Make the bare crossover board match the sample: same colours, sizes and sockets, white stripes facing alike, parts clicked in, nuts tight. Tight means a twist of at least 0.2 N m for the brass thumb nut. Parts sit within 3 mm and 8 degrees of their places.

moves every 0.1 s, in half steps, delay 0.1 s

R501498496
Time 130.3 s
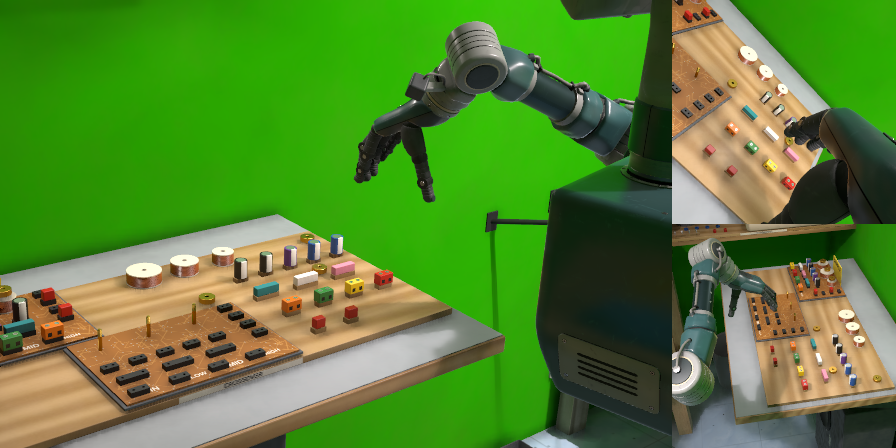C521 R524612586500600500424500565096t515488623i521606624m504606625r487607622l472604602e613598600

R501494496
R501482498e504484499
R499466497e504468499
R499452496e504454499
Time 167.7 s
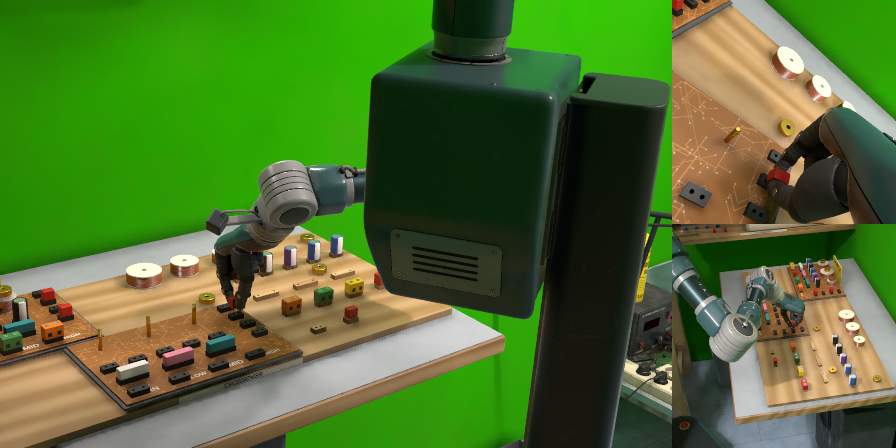C521 R468661591500600500439500579000t515537624i516558625m506545563r490541557l478541552e563607596

R503502497504504506500
R505506497504506506500
R503508499
R502508501
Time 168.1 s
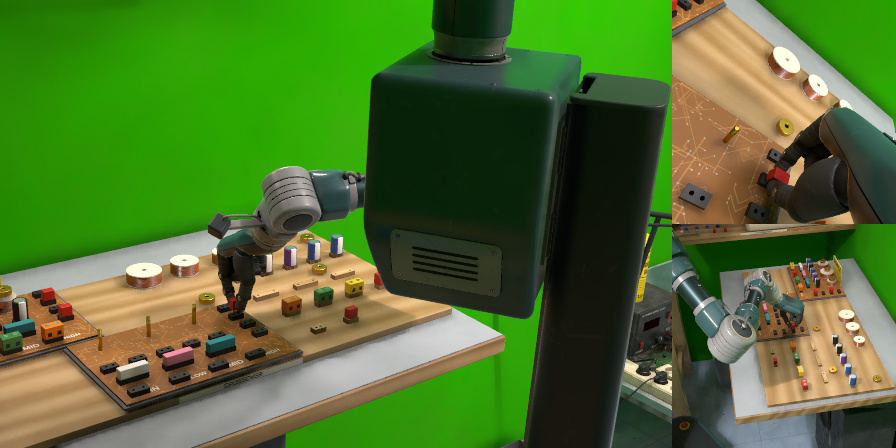C521 R469662591497600502441497581000t516537624i517558625m506545563r490542556l478541551e564608595

R501508498
R501508496
hold
hold
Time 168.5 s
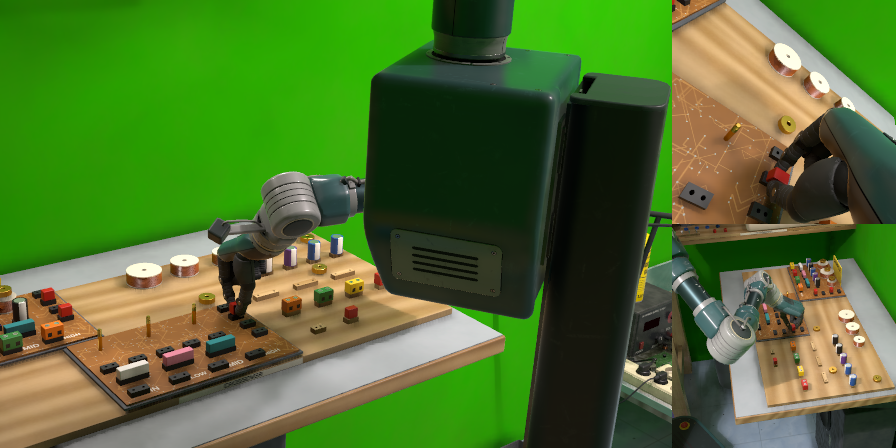C521 R469664591497600502442497581000t516537624i517558625m506545563r490542556l478541551e564609595

hold
R501504496
R501508496
R501510496
R501510498
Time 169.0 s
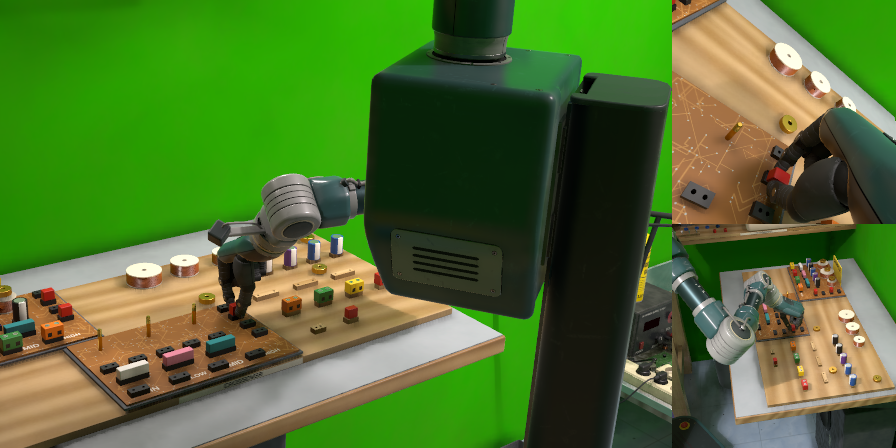C521 R469665591497600503442496581000t516537624i517558625m506545563r490542556l478541551e564609595

hold
R503510499
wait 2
R501504498t501508498i501493498
R501498498t499500500i500499500
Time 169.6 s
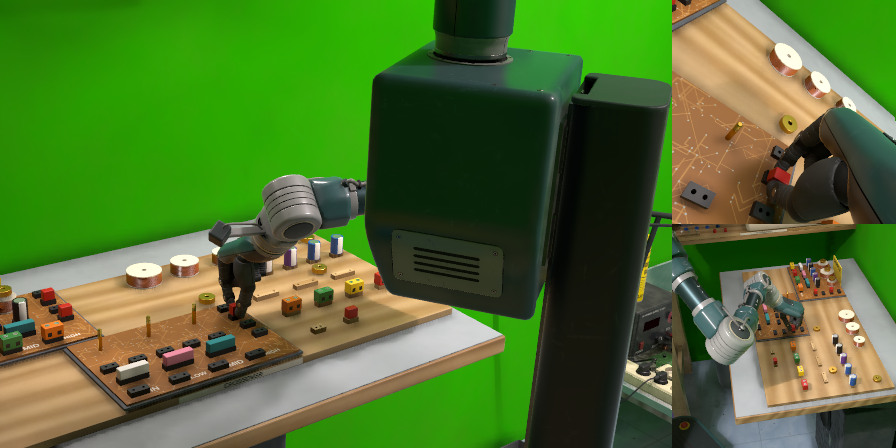C521 R469665591497600503442496581000t516537624i517558625m506545563r490542556l478541551e564609594

R501494498t500499500i500501500
R501490498t500499500i500502500
R501480496t500499500i500502500
R505470497t500498500i500503500
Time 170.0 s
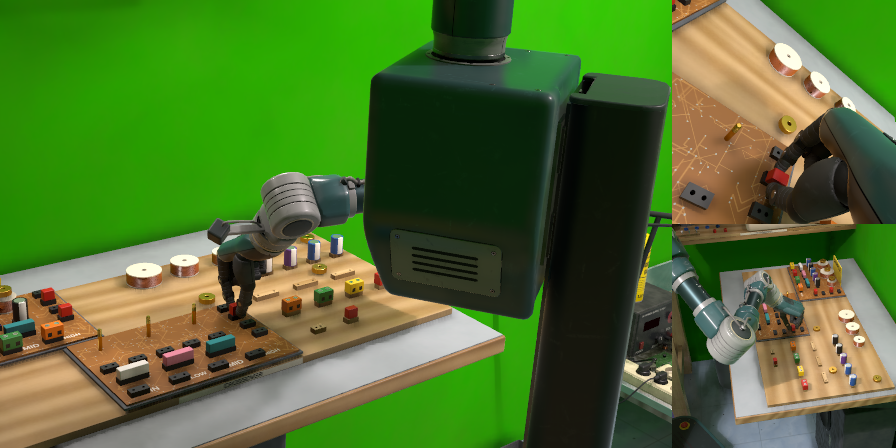C521 R468664591497600502442497581003t515534625i517560625m506545563r490542556l478541551e564609595

R519462500t500496500i499503500
R541460505t500495500m500500502r500499502l500499501
R573474507i499502500m500497504r500497503l501497503e551386538
R596488510499498497500m500500505r500499506l501498505
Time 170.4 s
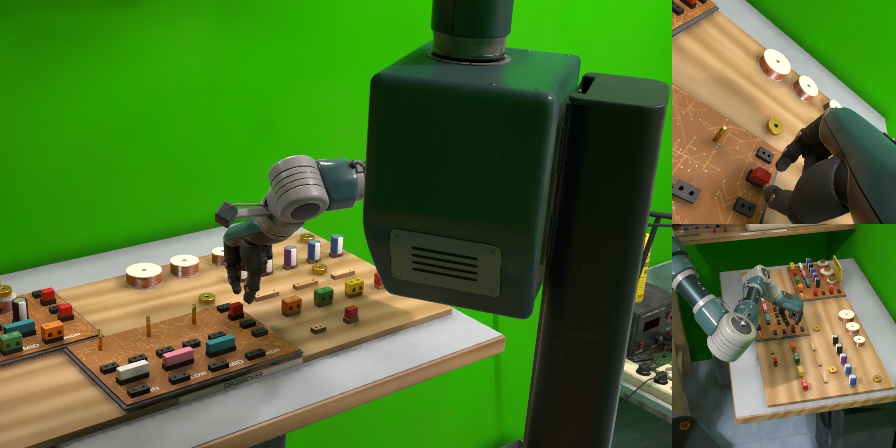C521 R472657592497600502442496581008t515531624i516563625m506545563r490542556l478541551e567602598

R592496507m500500504r500499504
R575496501499496497500i500501500m500501507r500500503e458300539
R565498500r500500502l500501503e433320525
R573500507499498497500m500500505r500500502l500500504e439348505
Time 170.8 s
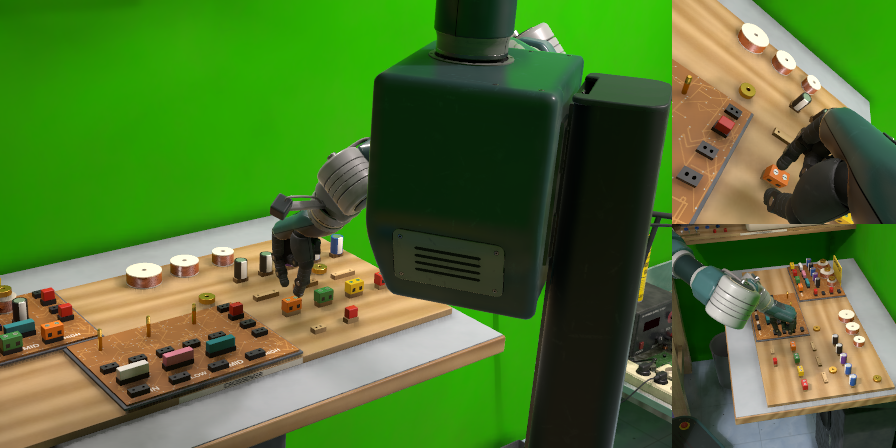C521 R490655594498600502440497580010t515529624i516565625m507544569r490540562l479539556e570567606

R593506511497500497500r500500502
R592518513r500500502
R567540507r500500502
R533552502
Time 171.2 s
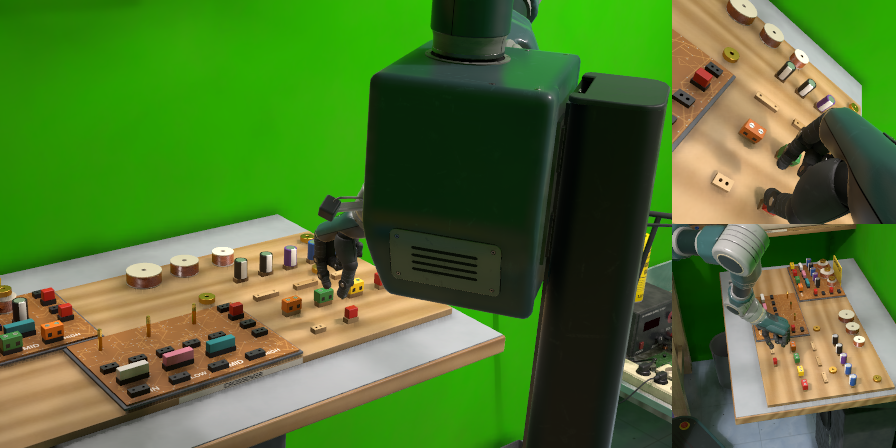C521 R507657596499600501439499580011t515529624i516565625m507544574r490540564l478539559e561543606

R513548500
R503530497
hold
R499502497
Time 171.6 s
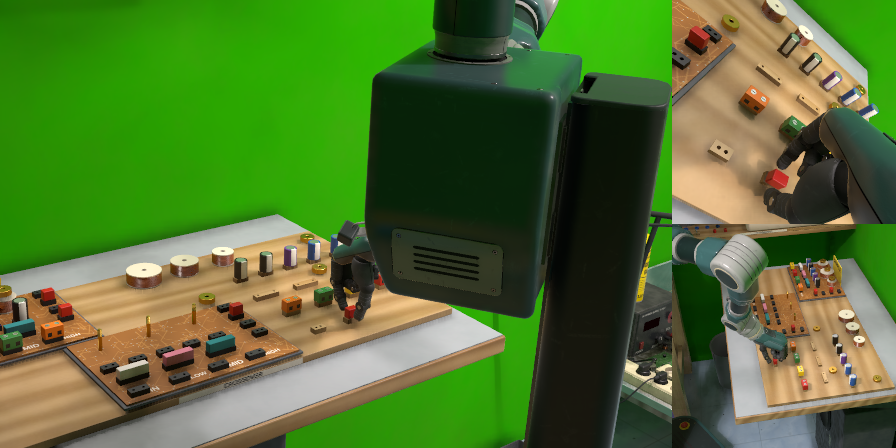C521 R512666596499600500440499580011t515529624i516565625m507544574r490540566l478539560e565552607

hold
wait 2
Rt500502500i500499500
Rt500505500i500496500
hold
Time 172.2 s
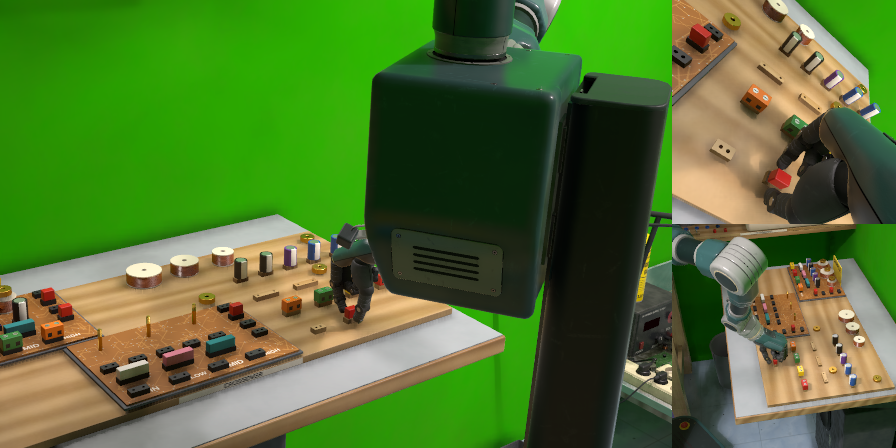C521 R512667596500600501440499580010t515529624i516565625m507544574r490540566l478539560e565553607

Rt500505500i500496500
Rt500505500i500496500
Ri500496500
Rt499505500i500496500
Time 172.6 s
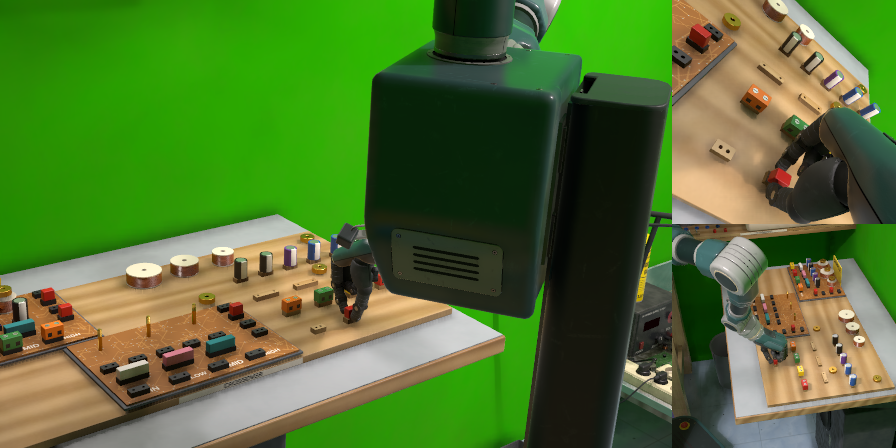C521 R512667596500600501440499580002t515535625i516561625m507544574r490540566l478539560e565553607

Rt500505498i501495498
Rt501512496i502489496m500500497r500501498l501500497
Rt502517493i503484493r500500497
Rm500500497
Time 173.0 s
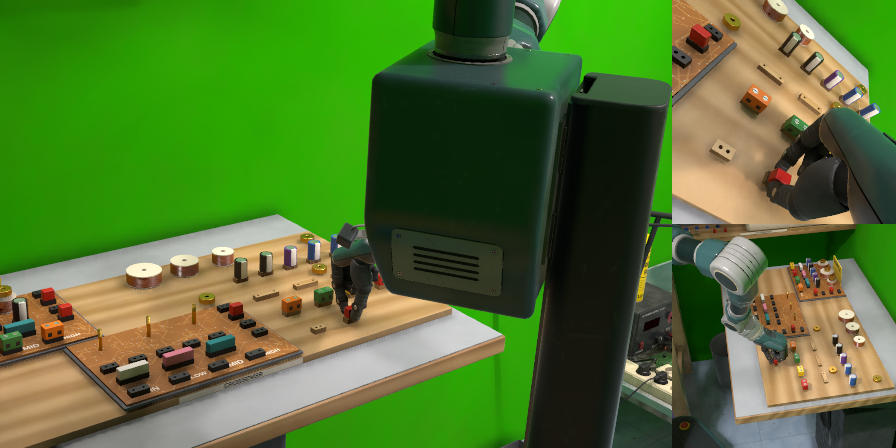C521 R512667596500600501440499580000t515536624i516559625m507544573r490540565l479539559e565552607

R501490498t502517494i503484494m500500497r500500497l501500497
R499478496m500500497r500500497
R487462489m500500497
R471456480t502516494m500500497r500500497l500500498
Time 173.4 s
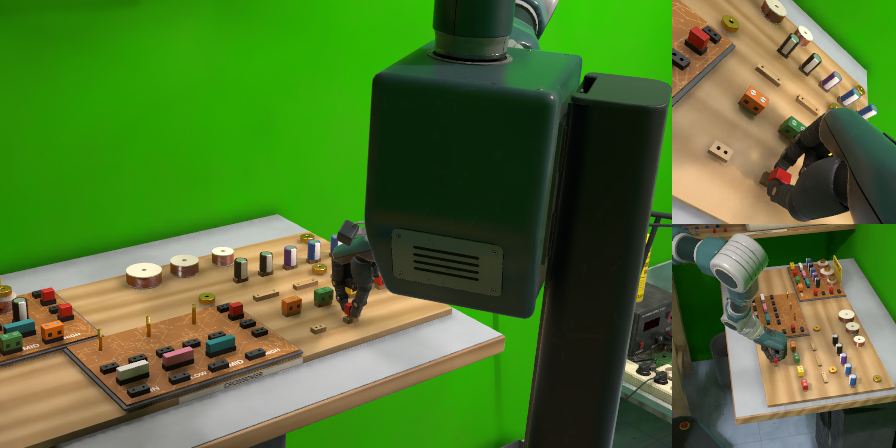C521 R512665596500600501440499580000t515537624i517559625m507544569r490540561l479539555e564550607

R440466466e499518504
R414484453m500500497r500501497l500500498e530596505
R409496449e562670491
R416498454m500500497l500501499e558698470
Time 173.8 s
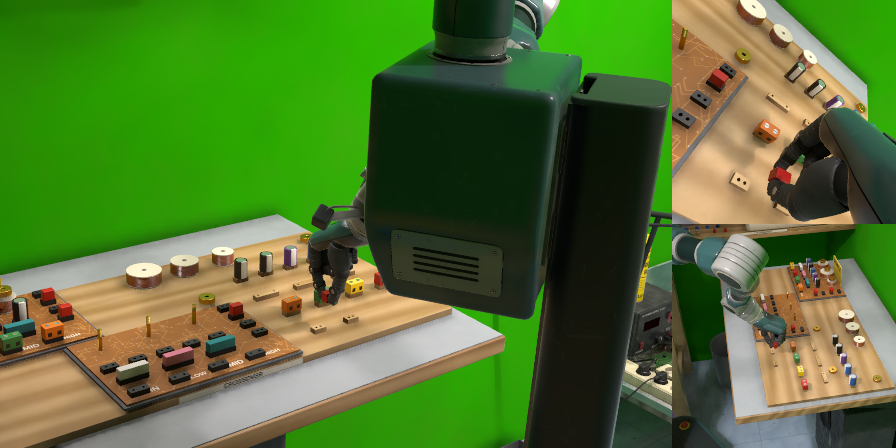C521 R500658590500600501440499580000t515538624i517559625m507544566r490540558l479539553e565555607

R423500454
R421504451500500500500t503516494m500501498r499501499l500501499
R433512459
R456518475
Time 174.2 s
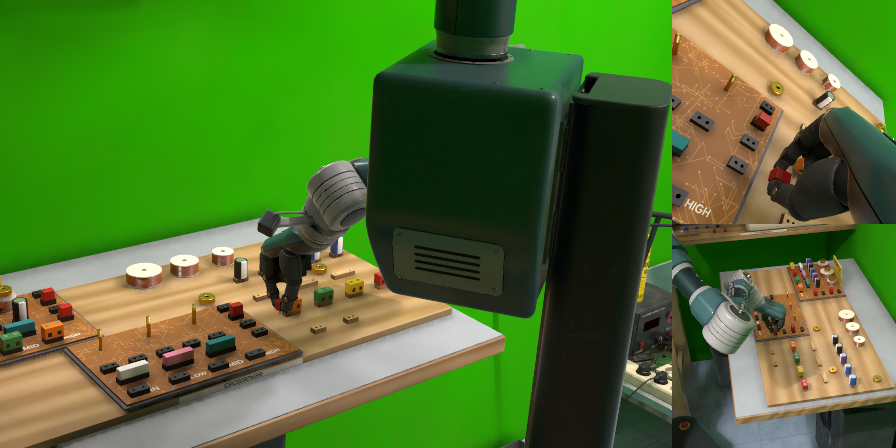C521 R484658581500600500440500580000t515538624i517559625m507544563r490541557l479540552e571595600

R481518487r500502499l500501499
R496510494
hold
hold
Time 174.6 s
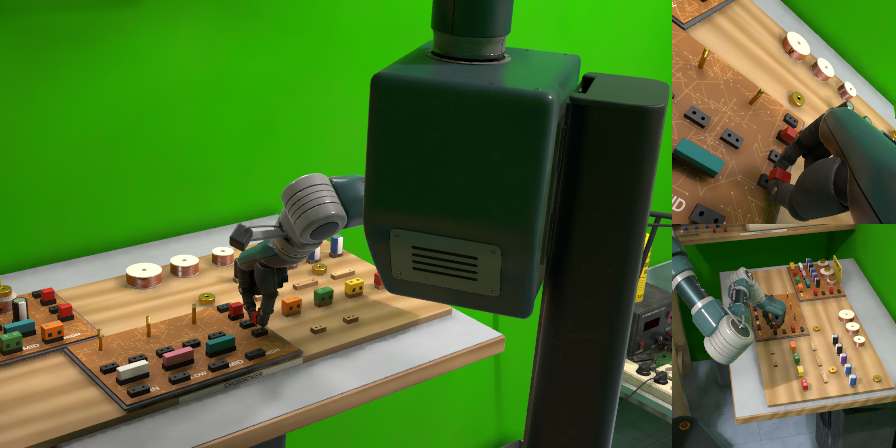C521 R478661578500600500440500580000t516538624i517559625m507545562r490543556l478541551e567606595

R502504494503502503500
R504506493503504505500
R506508496503504505500
R502506501
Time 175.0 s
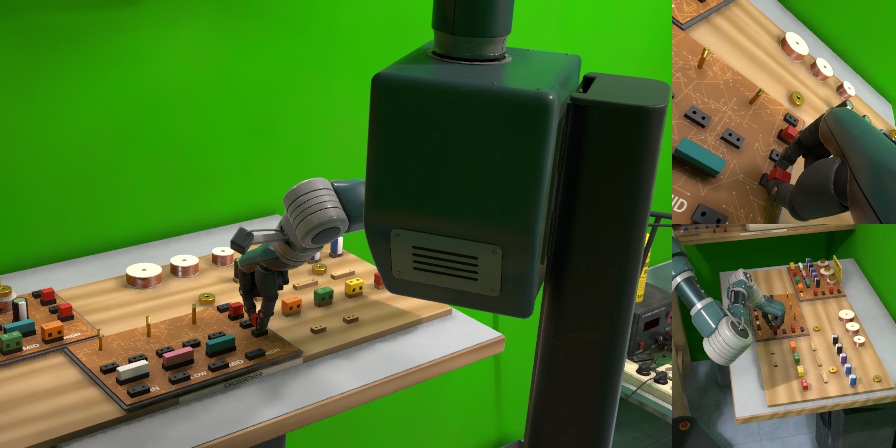C521 R478662578499600501441498581000t516538624i517559625m507545562r490543556l478541551e567607595

R500508500
R501508498
R501506498
hold
